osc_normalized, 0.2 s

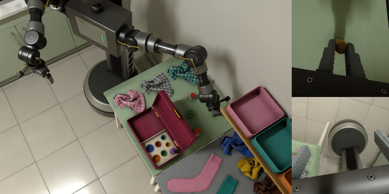R 540 -17 405, 0 0 -100, 0 -100 0, 110. L 71 879 74, -23 29 -93, 78 62 0, 18. Base. Camera 889 772 1753, -36 -18 -91, -51 86 3

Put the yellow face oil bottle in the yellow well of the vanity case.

[0.000, 0.000, 0.000, 0.000, 0.000, 0.000, -1.00, 0.000, 0.000, 0.007, 0.000, 0.000, 0.000, 1.00, 0.000, 0.000, 0.000]
